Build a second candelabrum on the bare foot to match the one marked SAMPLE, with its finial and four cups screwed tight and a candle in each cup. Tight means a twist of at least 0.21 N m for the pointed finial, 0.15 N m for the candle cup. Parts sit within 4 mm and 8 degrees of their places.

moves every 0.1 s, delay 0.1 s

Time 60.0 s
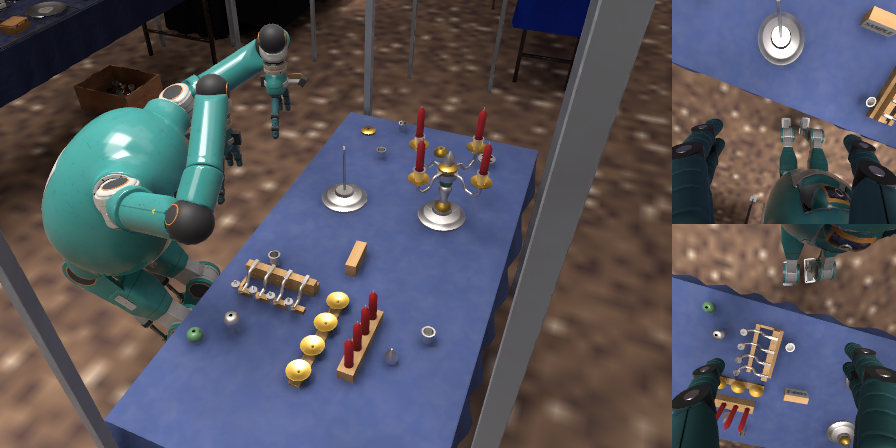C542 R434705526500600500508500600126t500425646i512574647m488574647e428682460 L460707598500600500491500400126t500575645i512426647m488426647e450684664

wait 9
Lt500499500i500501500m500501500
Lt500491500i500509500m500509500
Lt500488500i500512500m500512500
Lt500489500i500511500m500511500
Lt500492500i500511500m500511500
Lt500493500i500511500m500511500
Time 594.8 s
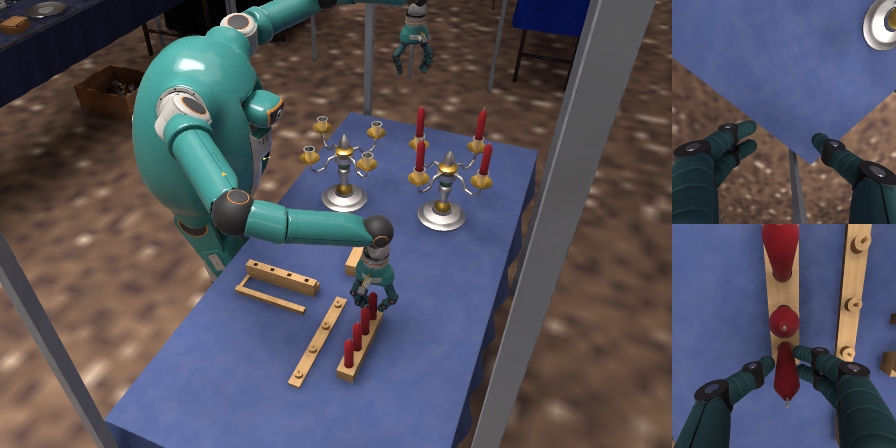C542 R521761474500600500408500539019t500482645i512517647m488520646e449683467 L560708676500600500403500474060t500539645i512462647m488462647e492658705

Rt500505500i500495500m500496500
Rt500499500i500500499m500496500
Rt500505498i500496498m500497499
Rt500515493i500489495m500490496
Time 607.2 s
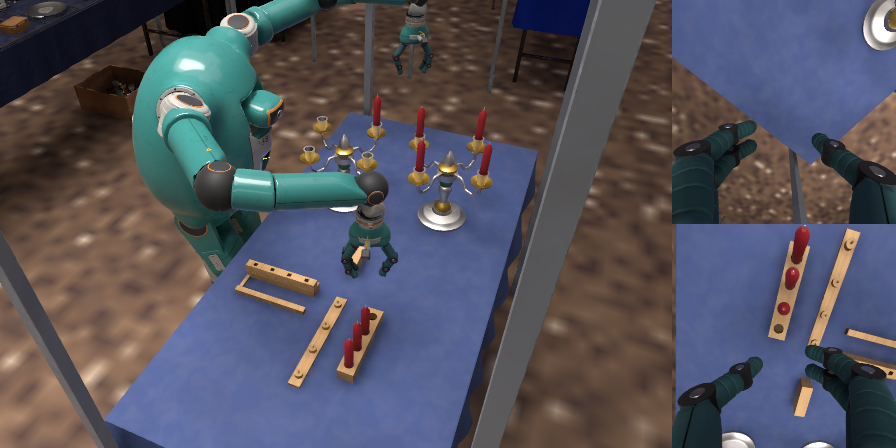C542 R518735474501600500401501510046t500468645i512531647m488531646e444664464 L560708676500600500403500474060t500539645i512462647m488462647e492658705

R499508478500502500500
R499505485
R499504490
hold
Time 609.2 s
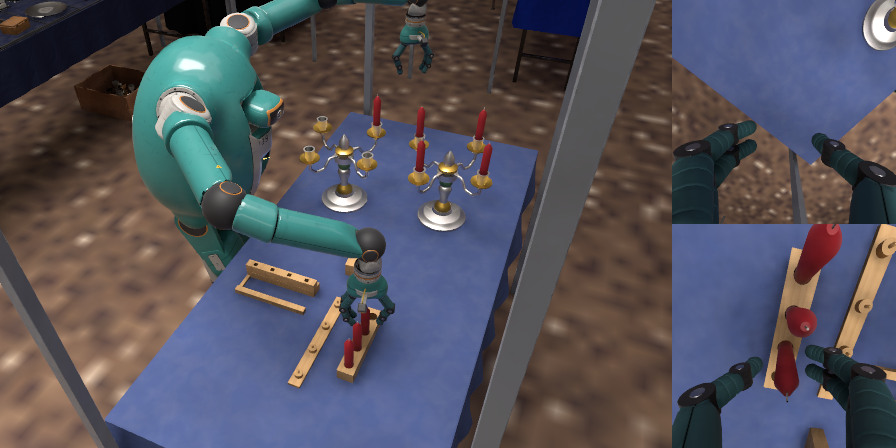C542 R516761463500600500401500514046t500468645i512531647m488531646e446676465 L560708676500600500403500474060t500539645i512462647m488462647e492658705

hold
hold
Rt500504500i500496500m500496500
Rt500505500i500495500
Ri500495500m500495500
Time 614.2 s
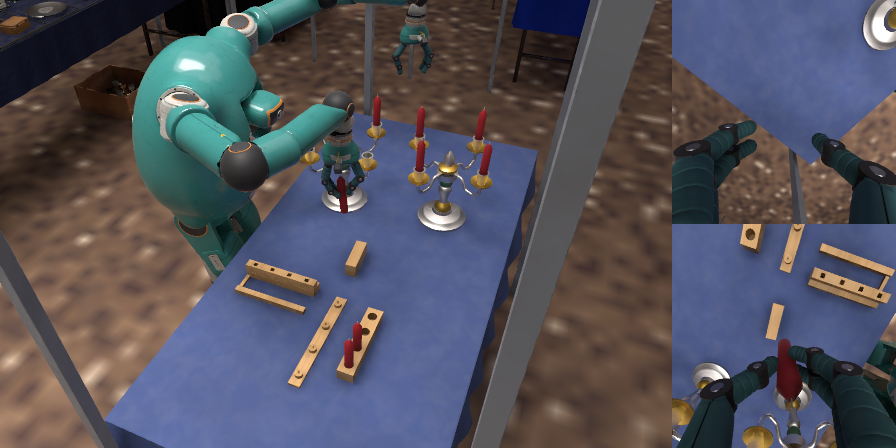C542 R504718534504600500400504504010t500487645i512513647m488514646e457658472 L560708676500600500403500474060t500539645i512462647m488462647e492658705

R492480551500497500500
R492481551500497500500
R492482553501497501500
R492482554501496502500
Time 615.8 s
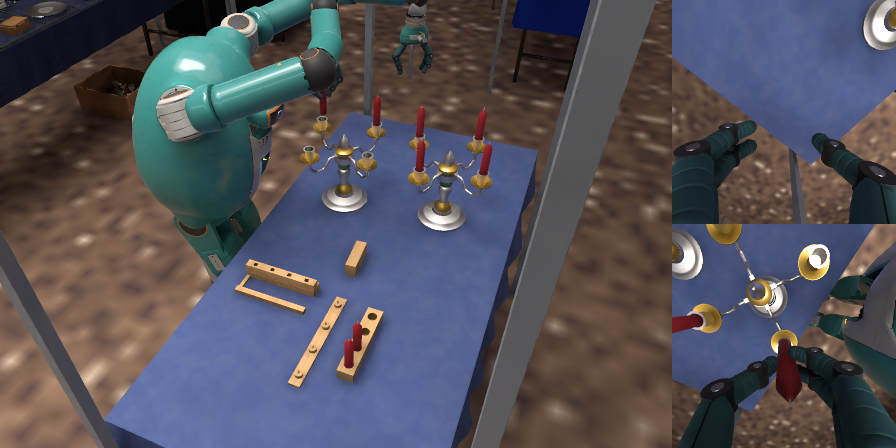C542 R491698621496600499402496481010t500487645i512513646m488514646e489645546 L560708676500600500403500474060t500539645i512462647m488462647e492658705

R498502513500498500500
R499501508
R499500504
hold
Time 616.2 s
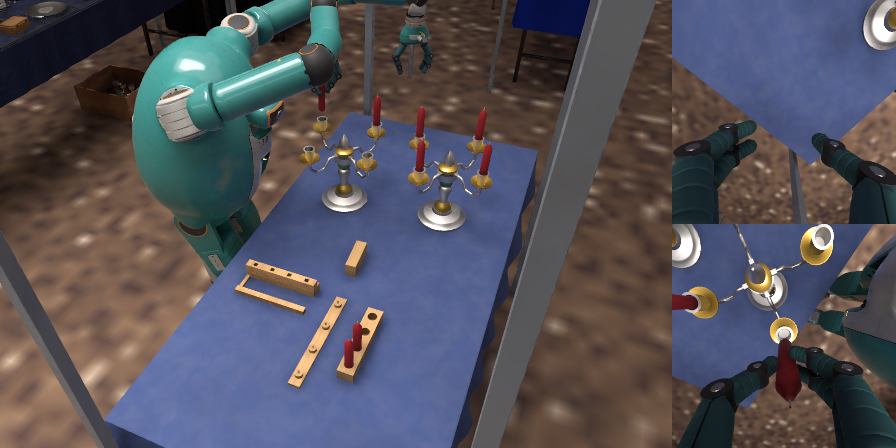C542 R490699626496600498402495479010t500487645i512513646m488514646e488646553 L560708676500600500403500474060t500539645i512462647m488462647e492658705

hold
R500500500
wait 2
R500506496500500499500
R500511492499500498500
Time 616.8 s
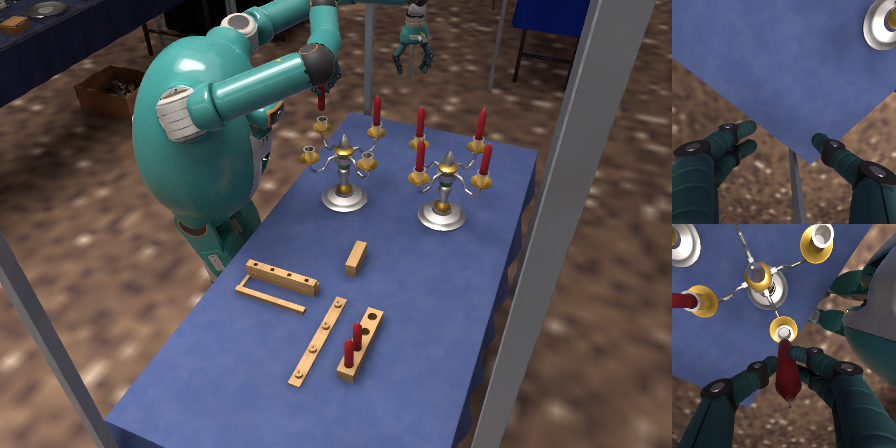C542 R490699626496600499402496479010t500487645i512513646m488514646e488646553 L560708676500600500403500474060t500539645i512462647m488462647e492658705

R500512492
R500512495
R500510498
R500507500
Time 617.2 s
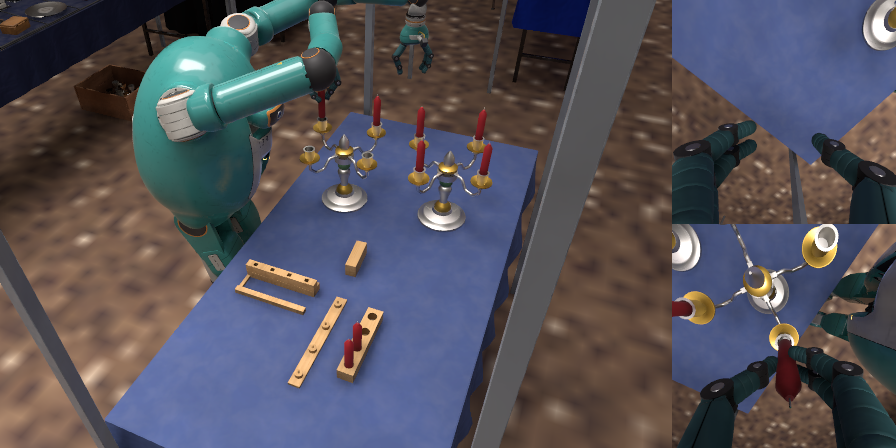C542 R490704624498600498402497479010t500487645i512513646m488514646e489648550 L560708676500600500403500474060t500539645i512462647m488462647e492658705

R499506500
R499506500
R500504500
R500503500
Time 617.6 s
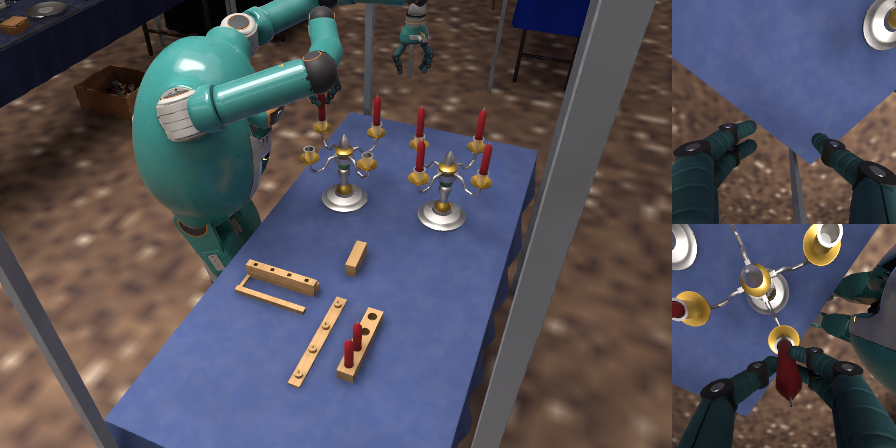C542 R490707623498600498402497479010t500487645i512513646m488514646e490649550 L560708676500600500403500474060t500539645i512462647m488462647e492658705

hold
R499501500
hold
hold
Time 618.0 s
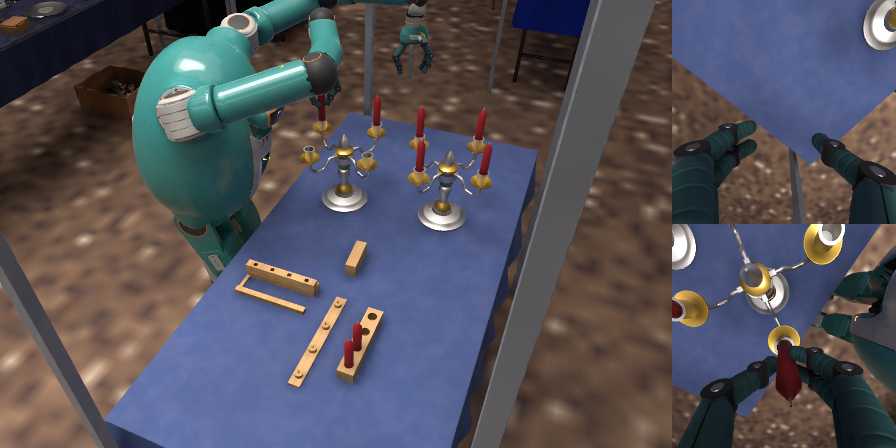C542 R490708624498600498402497479010t500487645i512513646m488514646e490649550 L560708676500600500403500474060t500539645i512462647m488462647e492658705

R500500500
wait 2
R500502500
R500504500499500500500
R500506500
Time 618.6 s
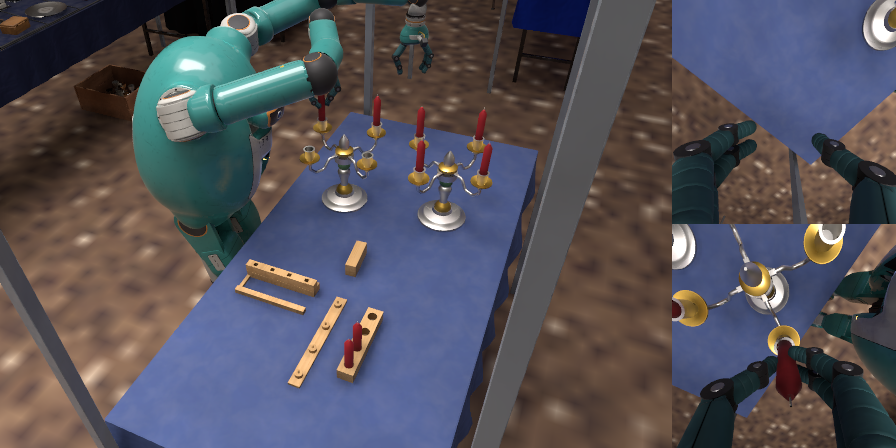C542 R490708624498600498402497479010t500487645i512513646m488514646e490650550 L560708676500600500403500474060t500539645i512462647m488462647e492658705

R500506501499500500500
R500505501
R500503500499500500500t500512495i500489496m500490497
Rt500504499i500496499m500497499
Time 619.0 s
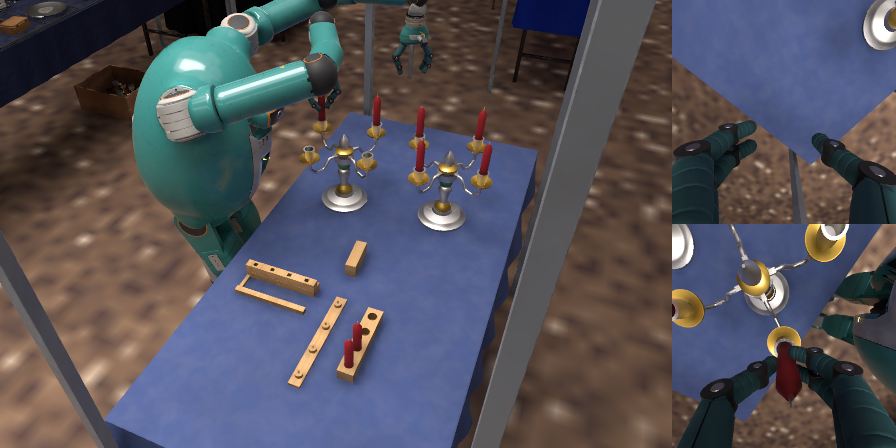C542 R490711624498600496402497479010t500487645i512513646m488514646e490651551 L560708676500600500403500474060t500539645i512462647m488462647e492658705

Rt500499500i500501500m500501500
Rt500498500i500502500m500502500
Rt500497500i500503500m500503500
Rt500496500i500504500m500504500
Rt500486500i500514499m500513500
Rt500488500m500511500
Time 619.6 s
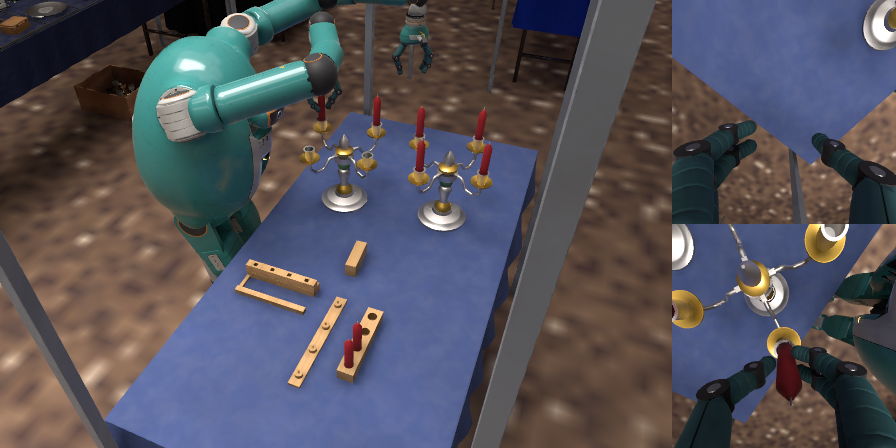C542 R490711624498600496402497479019t500482646i512517647m488519646e490651552 L560708676500600500403500474060t500539645i512462647m488462647e492658705

Ri500509500m500507500
hold
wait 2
R501499498
R502497494
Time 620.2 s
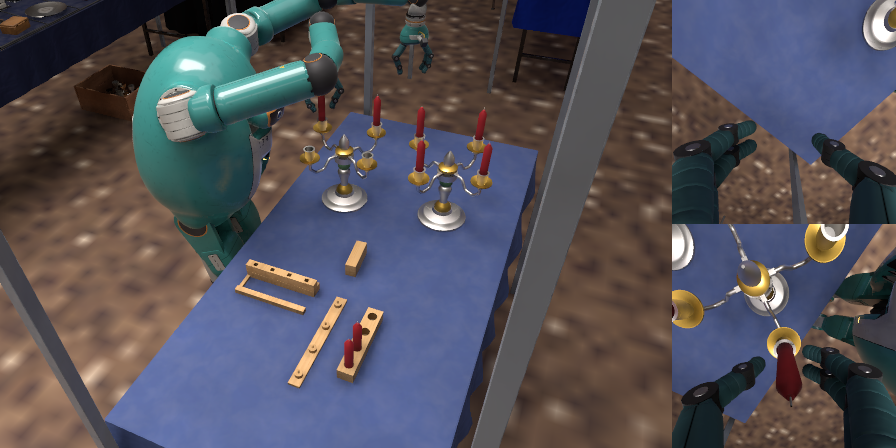C542 R490711624498600496402497479040t500471646i512528647m488528646e490651552 L560708676500600500403500474060t500539645i512462647m488462647e492658705

R503493489
R503490484
R505491475
R506494466500501500500t500497500i500503500m500503500
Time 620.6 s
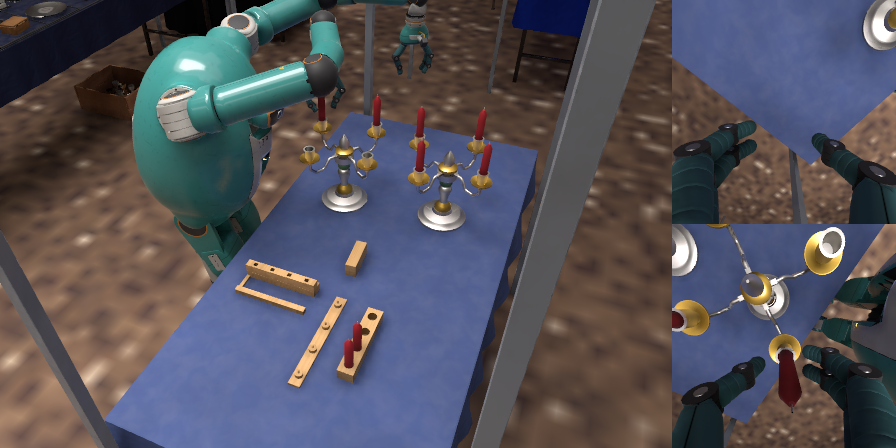C542 R491709620498600496402497479040t500471646i512528647m488528646e490649547 L560708676500600500403500474060t500539645i512462647m488462647e492658705

R506499458500502500500
R505505453500502500500
R506509449500503499500
R507510448500503499500
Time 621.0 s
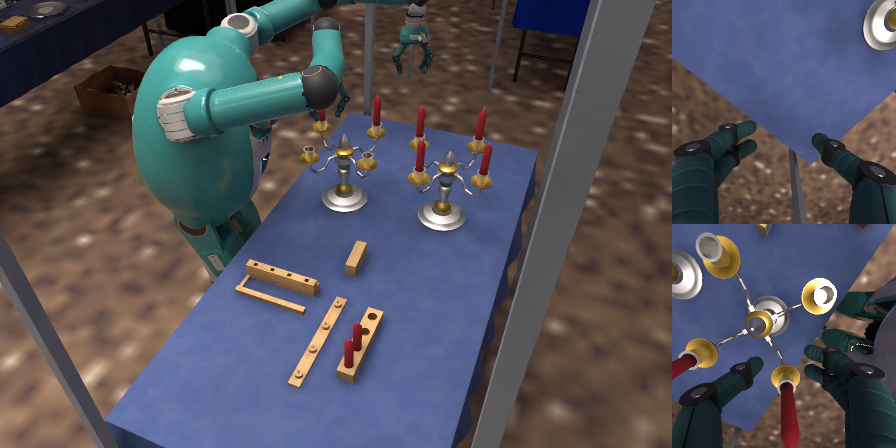C542 R493707602498600497402497481045t500468646i512530647m488530646e490649530 L560708676500600500403500474060t500539645i512462647m488462647e492658705

R506510448500503499500
R505511448
R505511448500502500500
R505511448500503500500
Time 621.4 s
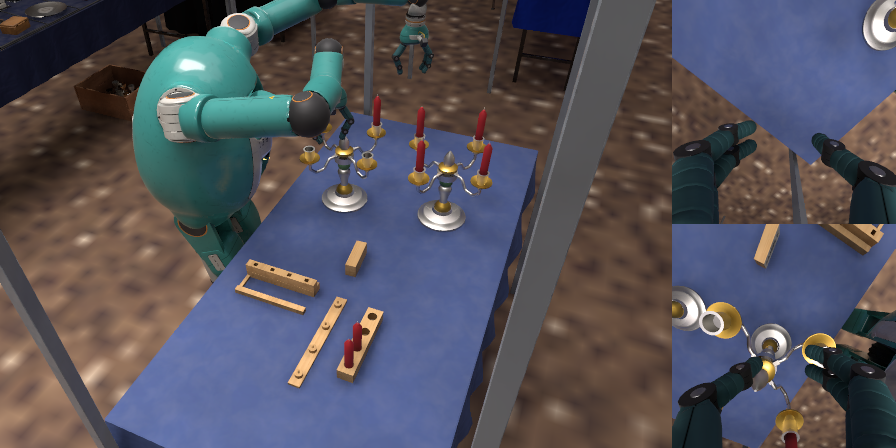C542 R496712579500600497401499485045t500468646i512531647m488531646e485653507 L560708676500600500403500474060t500539645i512462647m488462647e492658705

R506511448500503499500
R507510448500503499500
R508510449500504499500
R508512449500505499500
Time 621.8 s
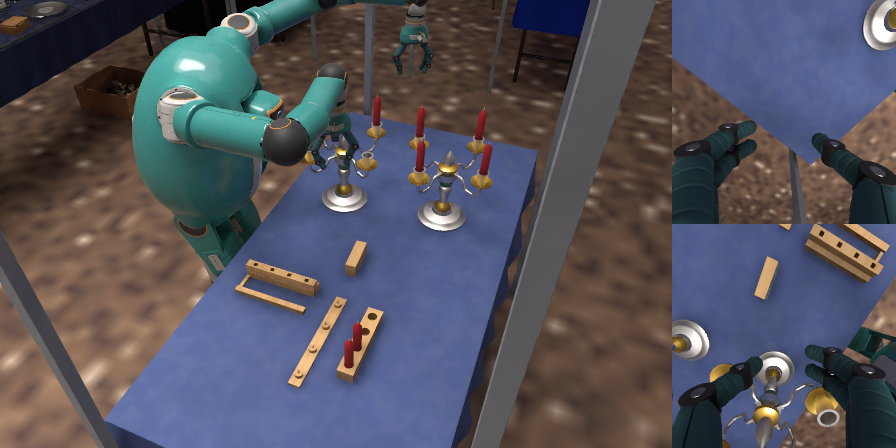C542 R499717556501600498401500490045t500468646i512531647m488531646e473656487 L560708676500600500403500474060t500539645i512462647m488462647e492658705

R508513449500506500500
R508512450500507501500e469501475
R508512449500508501500
R507513448500508500500
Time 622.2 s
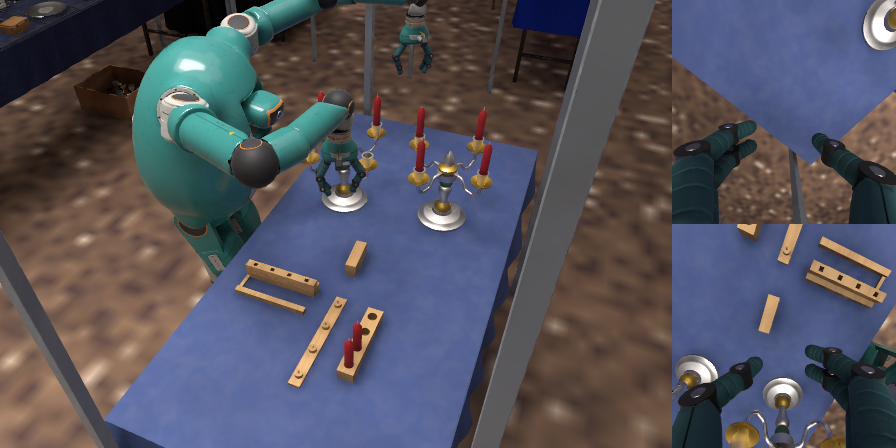C542 R503722534500600499400500498046t500468646i512531647m488531646e460659474 L560708676500600500403500474060t500539645i512462647m488462647e492658705

R505513448500506500500
R504510447500504500500
R505510448500502500500
R506510449500502500500
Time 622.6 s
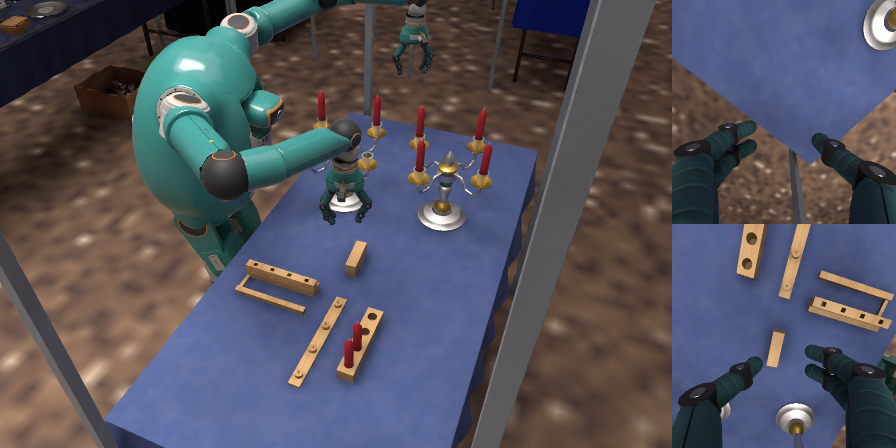C542 R505727511500600499400500508046t500468646i512531647m488531646e447660466 L560708676500600500403500474060t500539645i512462647m488462647e492658705

R505510448
R505510447500501499500
R504511447500501499500e488499496
R504511448500502500500
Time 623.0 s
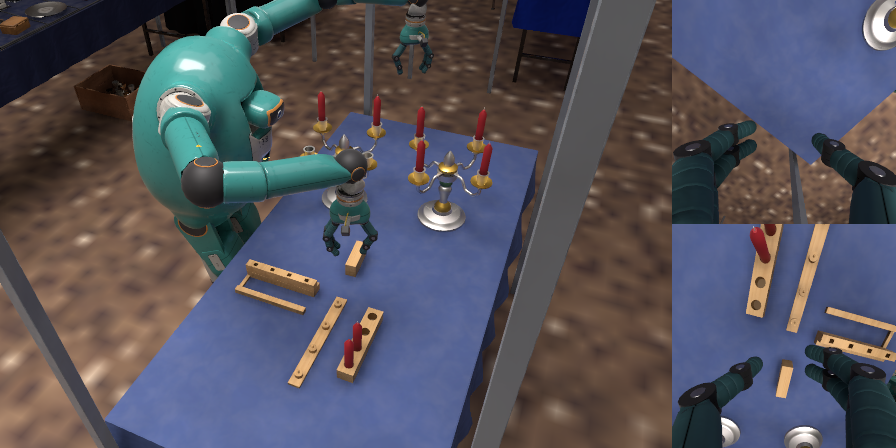C542 R508732489500600500400500510046t500468646i512531647m488531646e439661463 L560708676500600500403500474060t500539645i512462647m488462647e492658705

R505510451
R506511454499501500500
R505509459499501499500
R504508465
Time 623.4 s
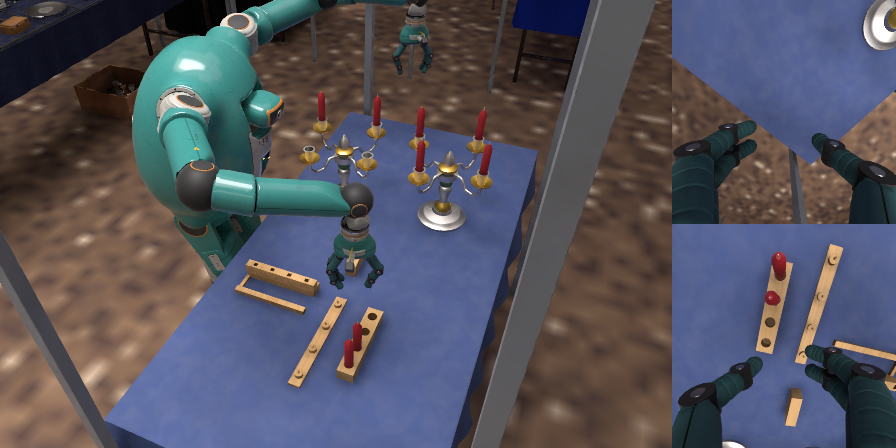C542 R510736467500600500401499512046t500468646i512531647m488531646e437662462 L560708676500600500403500474060t500539645i512462647m488462647e492658705

R503505471500501500500
R503503477
R503502485
R502502492
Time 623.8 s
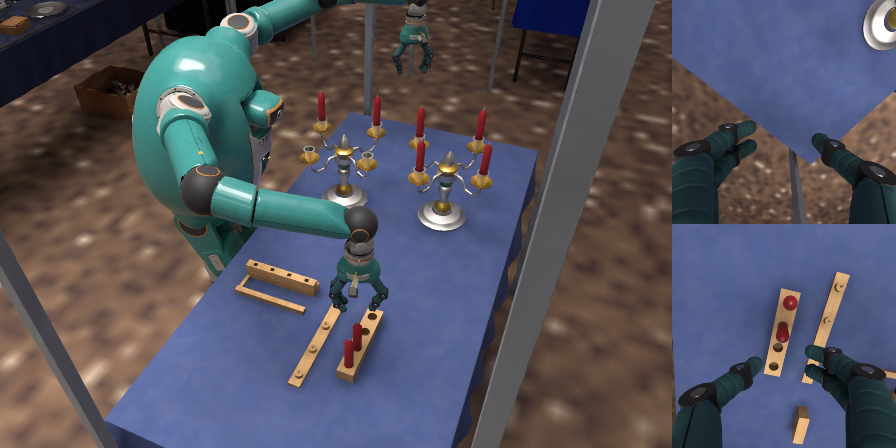C542 R511739454500600501401500513046t500468646i512531647m488531646e439665462 L560708676500600500403500474060t500539645i512462647m488462647e492658705

R501501495
R501500497
hold
hold
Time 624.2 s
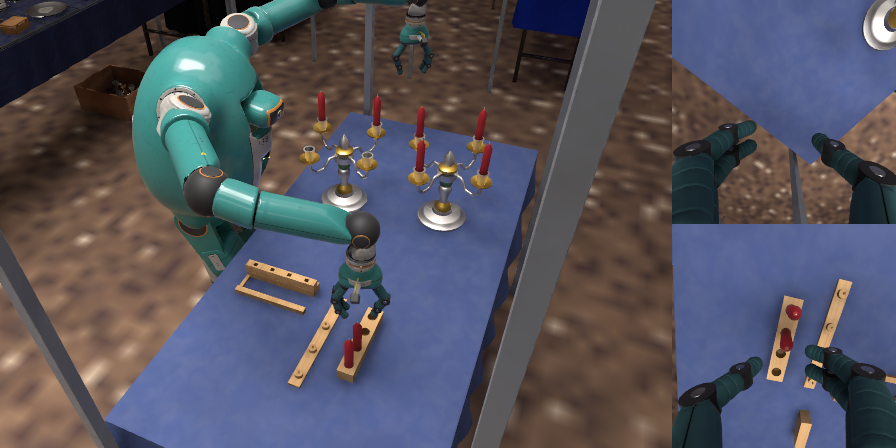C542 R512739451500600501401500513046t500468646i512531647m488531646e440666462 L560708676500600500403500474060t500539645i512462647m488462647e492658705

hold
R500506500
R500512500
R499521500500501500500
R499527500
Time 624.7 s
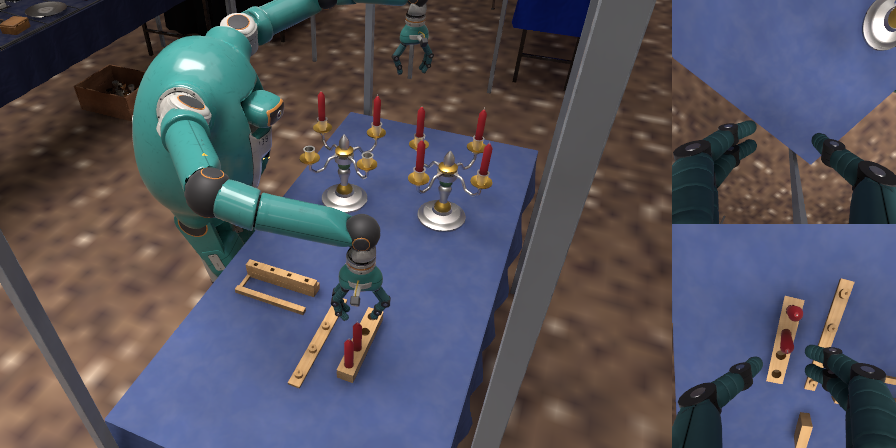C542 R512742451500600500401500513046t500468646i512531647m488531646e440667462 L560708676500600500403500474060t500539645i512462647m488462647e492658705

R499529499
R499525499499500499500
R499521500
R499516500
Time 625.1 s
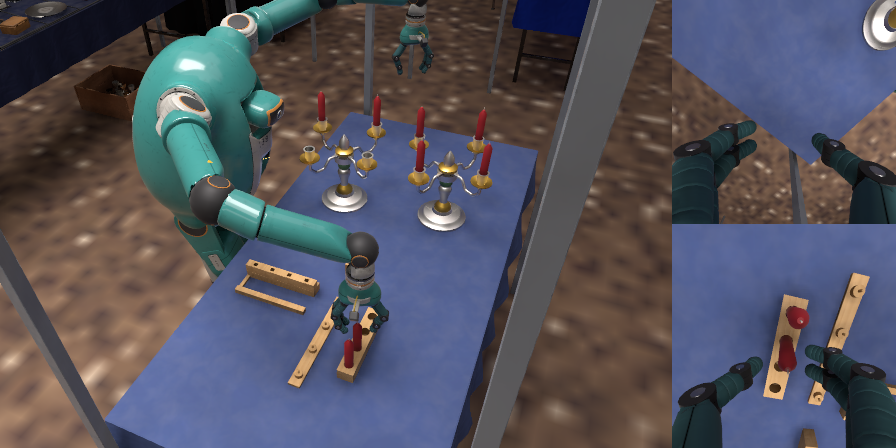C542 R512753451500600500401500514046t500468646i512531647m488531646e442672463 L560708676500600500403500474060t500539645i512462647m488462647e492658705

R500513500
R501511500
R500508500
R500504500
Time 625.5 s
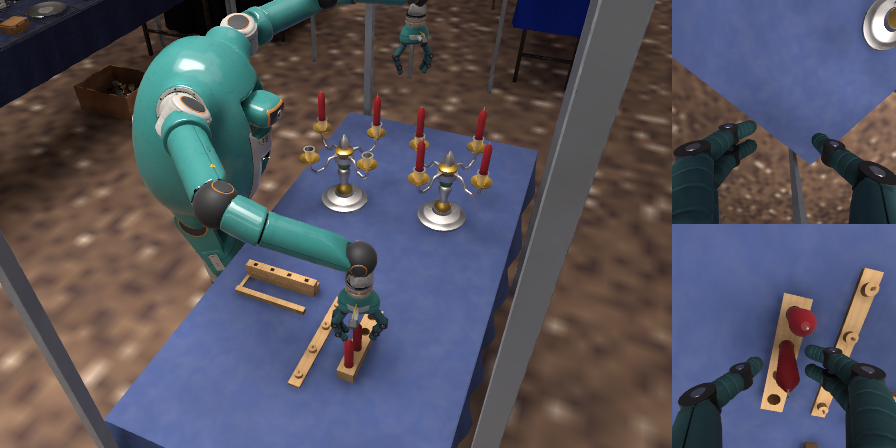C542 R512760451501600500401501514046t500468646i512531647m488531646e442675463 L560708676500600500403500474060t500539645i512462647m488462647e492658705

R500501500
hold
Rt500504500i500495500m500496500
Rt500505500
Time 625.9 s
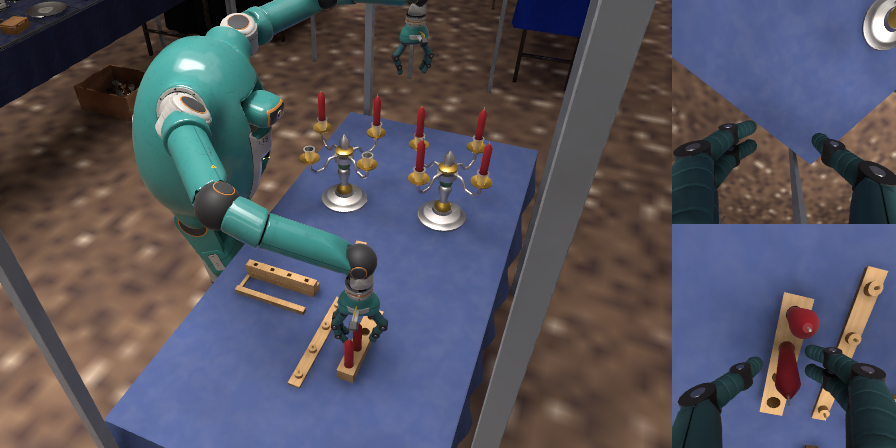C542 R512761451501600500401501514045t500468646i512531647m488531646e443675463 L560708676500600500403500474060t500539645i512462647m488462647e492658705

Rt500505500i500495500m500496500
Rt500505500i500495500m500496500
Rt500505500i500495500m500496500
Rt500505500i500495500m500496500
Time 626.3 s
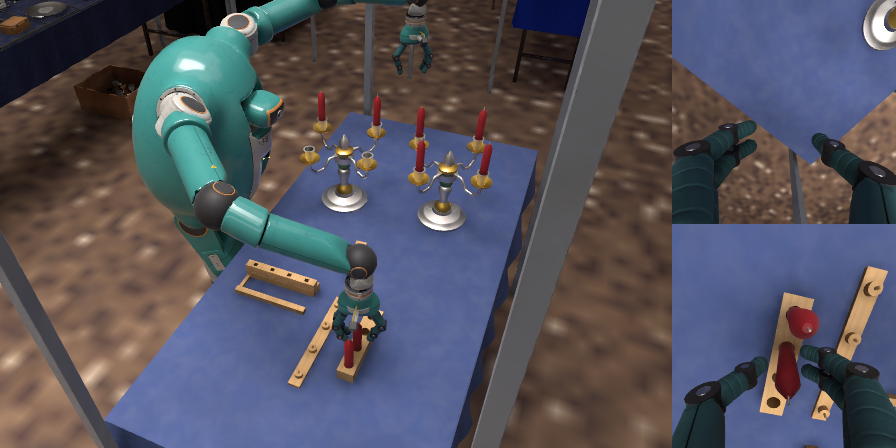C542 R512761451501600500401501514034t500474646i512525647m488526646e443675463 L560708676500600500403500474060t500539645i512462647m488462647e492658705

Rt500505500i500495500m500496500
Rt500505500i500495500m500496500
Rt500505500i500495500m500496500
Rt500505500i500495500m500496500
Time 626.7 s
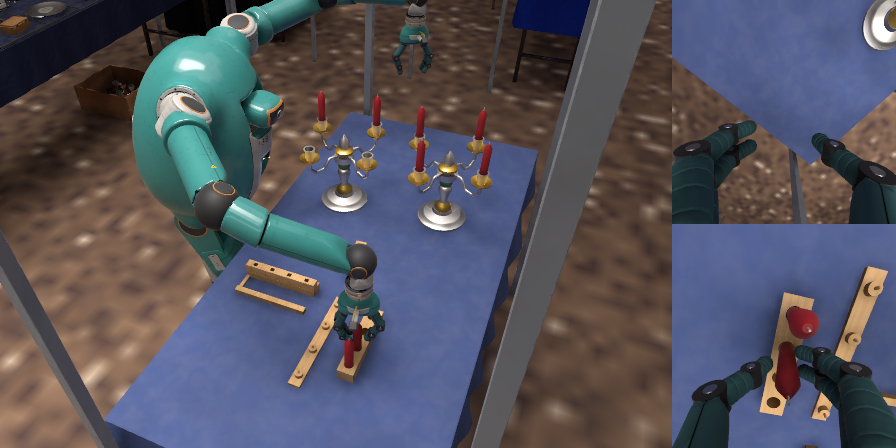C542 R512761451501600500401501514023t500480645i512519647m488521646e443675463 L560708676500600500403500474060t500539645i512462647m488462647e492658705

Rt500505500i500495500m500496500
Rt500505500i500495500m500496500
Rt500505500i500494500m500496501
Rt500500499i500499500m500499501
Rt500509496i500492497m500494498
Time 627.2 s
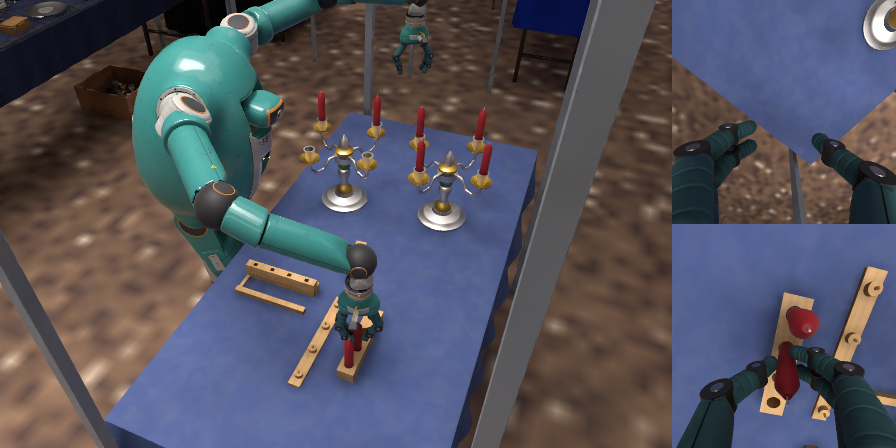C542 R512761451501600500401501514013t500485646i512514647m488517647e443675463 L560708676500600500403500474060t500539645i512462647m488462647e492658705

Rt500519491i500485493m500487494
Rt500526486i500480490m500481491
Rt500524487
Ri500482492m500480492
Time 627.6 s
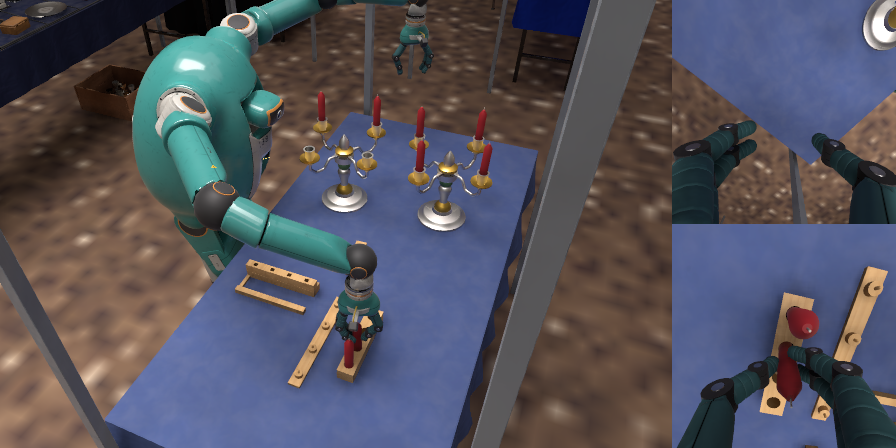C542 R512761451501600500401501514009t500488645i512512646m488516646e443675463 L560708676500600500403500474060t500539645i512462647m488462647e492658705

Rm500480491
R500498500
R500494500
R500490500
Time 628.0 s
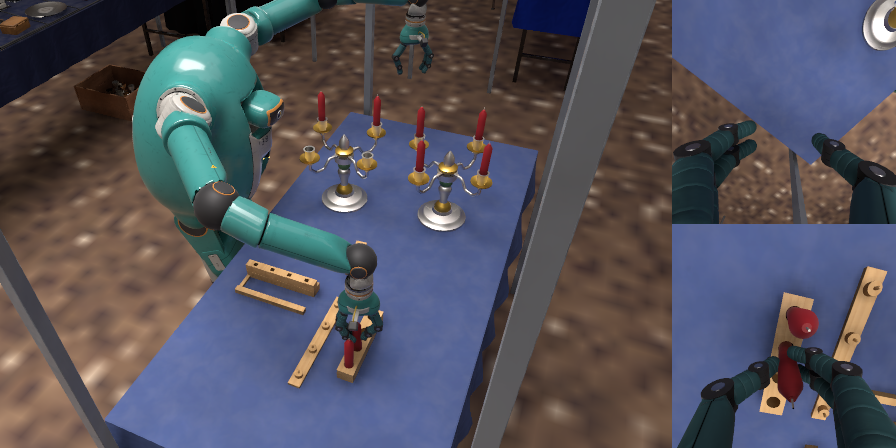C542 R512760451501600500401501514009t500488644i512511646m488516646e443675463 L560708676500600500403500474060t500539645i512462647m488462647e492658705

R500487501
R500483501
R500481500
R500481500
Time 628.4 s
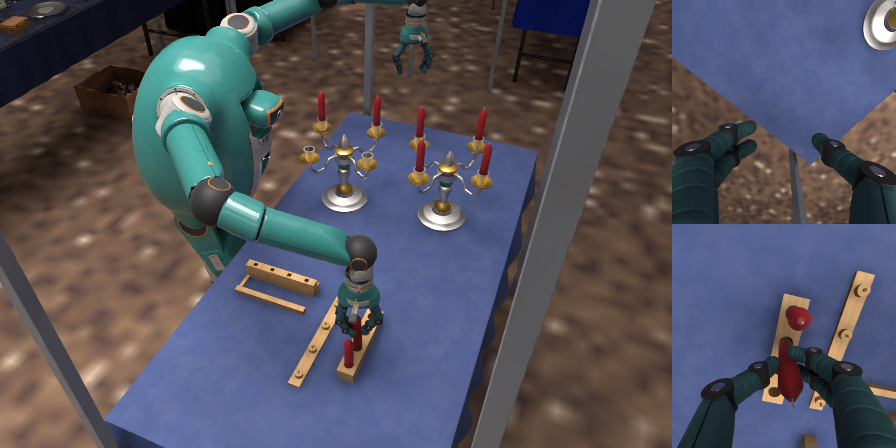C542 R512754451501600499401501514009t500488644i512511646m488516646e441672463 L560708676500600500403500474060t500539645i512462647m488462647e492658705

R501486500
R501491500
R500496500
hold
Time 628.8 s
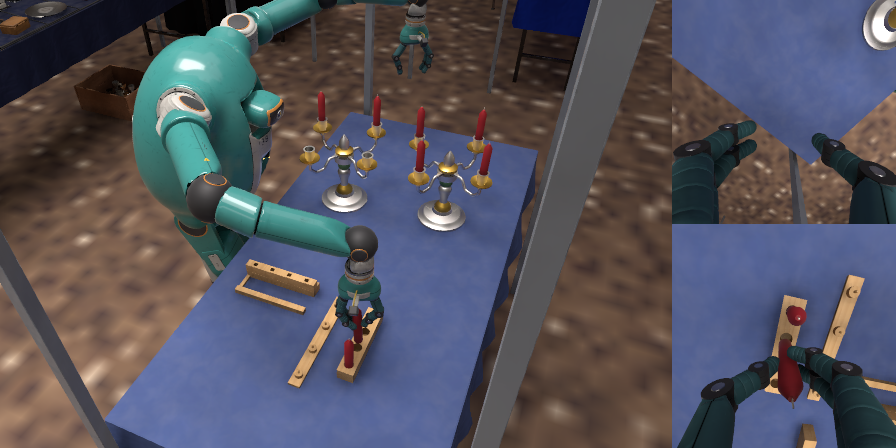C542 R512748451501600500401501514009t500488644i512511646m488516646e440670462 L560708676500600500403500474060t500539645i512462647m488462647e492658705

hold
R500495509
R501488520500499500500e498489500
R502481532500498500500
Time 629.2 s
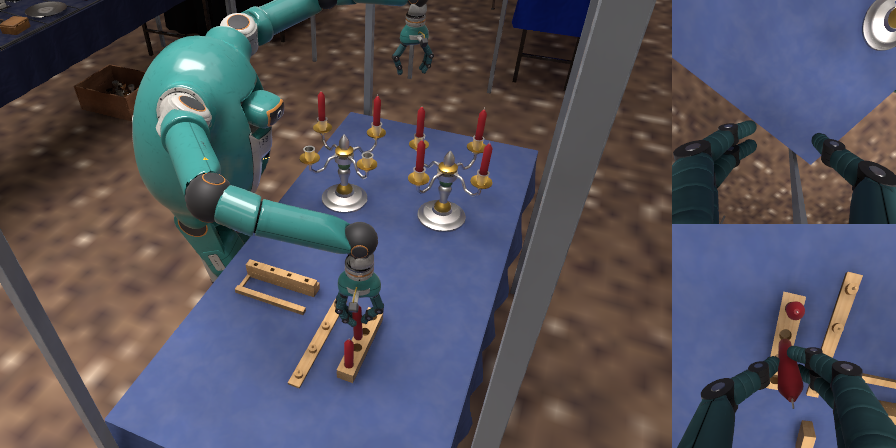C542 R512747454501600500401501514009t500488644i512511646m488516646e440669462 L560708676500600500403500474060t500539645i512462647m488462647e492658705

R503476542500498500500
R503473547500498500500
R503472548499497500500
R503473548500497500500
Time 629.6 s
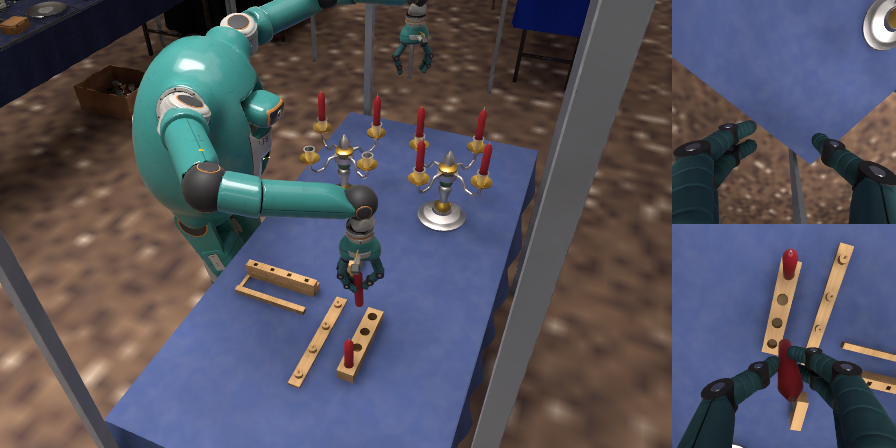C542 R513738469501600499401501511009t500488644i512511646m488516646e439663462 L560708676500600500403500474060t500539645i512462647m488462647e492658705

R504473548500498500500t500522489m500479491
R504474548500498501500
R505475550
R505478550501499501500e522492511
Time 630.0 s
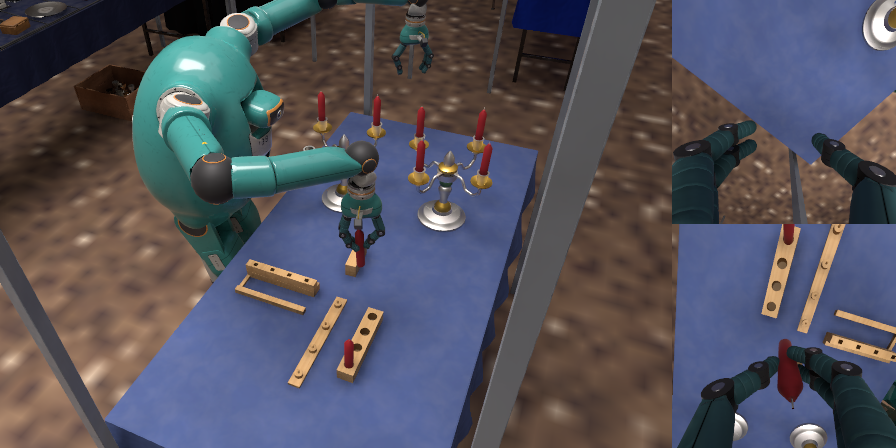C542 R514725493501600498400501507009t500488644i512511646m488516646e444660465 L560708676500600500403500474060t500539645i512462647m488462647e492658705

R505479549501499501500e524492513
R505480550e526494516
R506478552501499501500e528493520
R506480552
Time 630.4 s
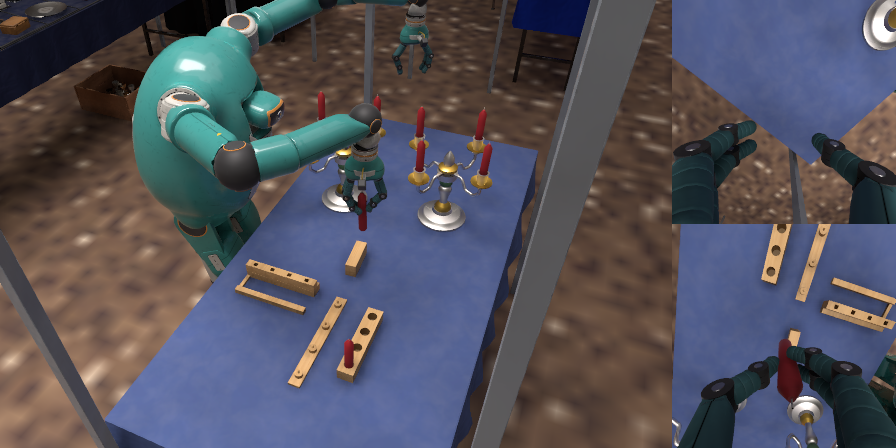C542 R516715515500600499400500506009t500488645i512511646m488516646e454657470 L560708676500600500403500474060t500539645i512462647m488462647e492658705

R506481552500499501500
R506479552
R506476553501499501500
R506477552
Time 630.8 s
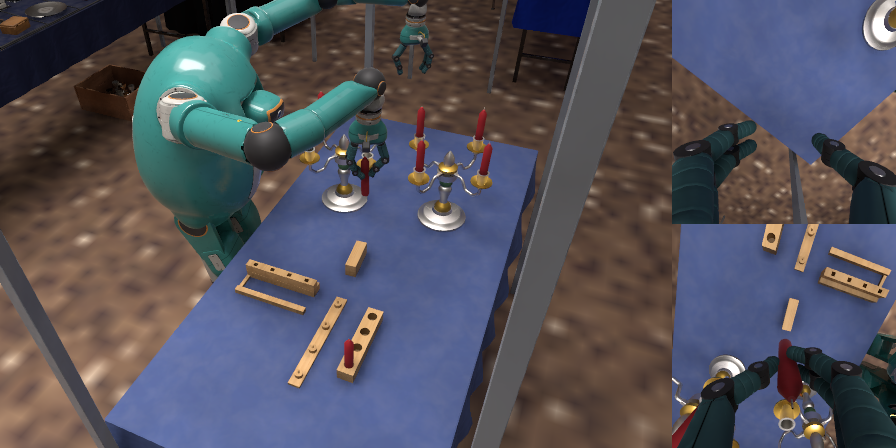C542 R519706538499600499400499504009t500488645i512511646m488516646e467653482 L560708676500600500403500474060t500539645i512462647m488462647e492658705

R507479552501499501500i500484493m500479490
R506485551501498501500
R505491549500497501500
R504497542500497500500
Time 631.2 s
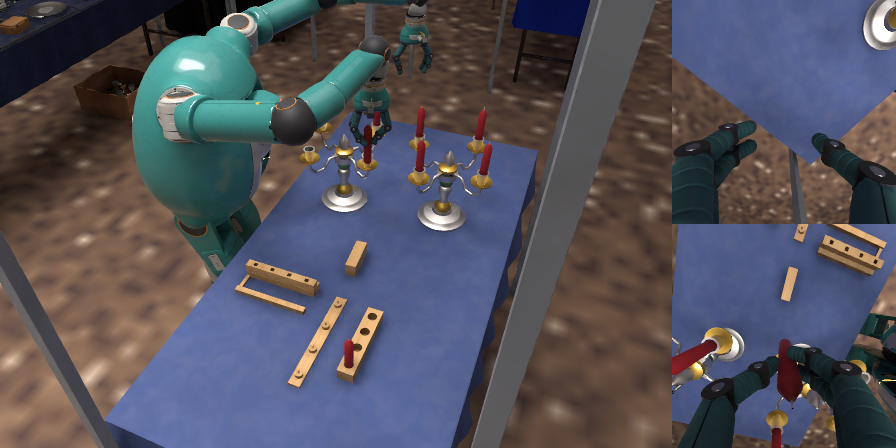C542 R521698560497600500400497502009t500488645i512511646m488516646e479650498 L560708676500600500403500474060t500539645i512462647m488462647e492658705

R503500535501498500500
R502502526501498500500
R502503520500498500500
R501502513
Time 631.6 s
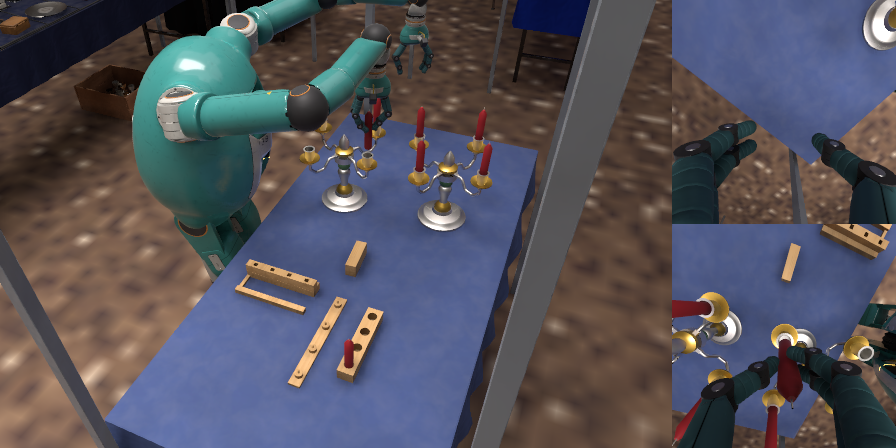C542 R522698574497600500400497499009t500488645i512511646m488516646e485649511 L560708676500600500403500474060t500539645i512462647m488462647e492658705

R501501507500499500500
R501500503
hold
hold
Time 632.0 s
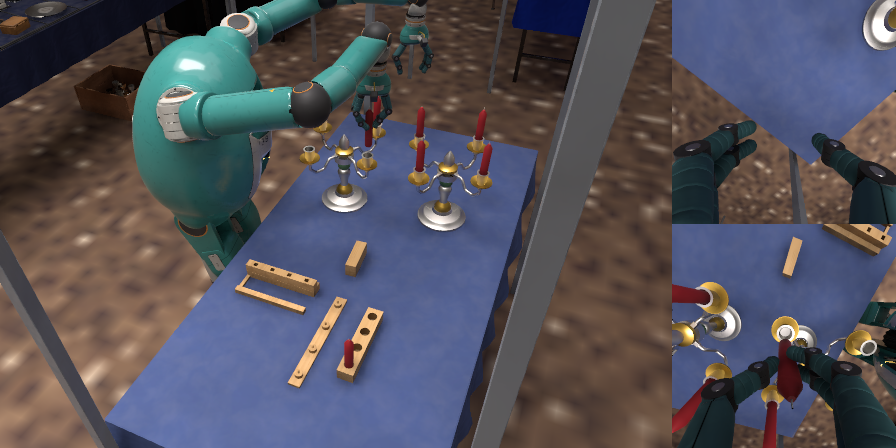C542 R523699577496600500400496497009t500488645i512511646m488516646e486649514 L560708676500600500403500474060t500539645i512462647m488462647e492658705

R499505496
R498509492
R498511492m500478489
R499511495
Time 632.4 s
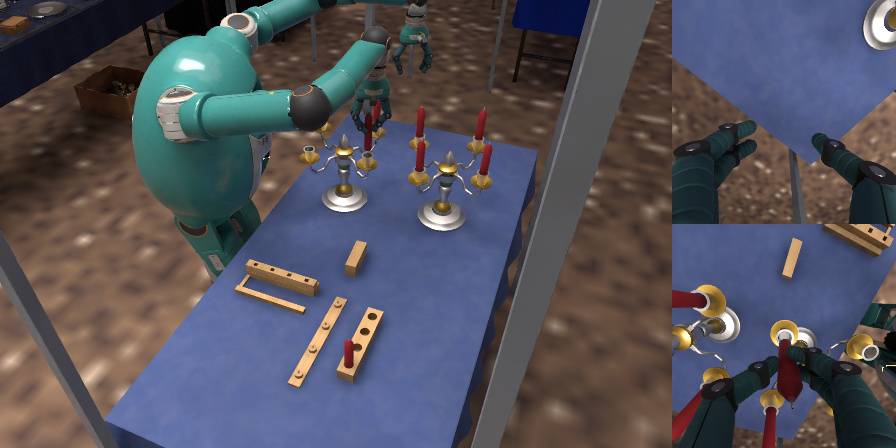C542 R522701575497600500400497497009t500488645i512511646m488516646e486650512 L560708676500600500403500474060t500539645i512462647m488462647e492658705

R500510498
R500508500
R500506501
R500506500
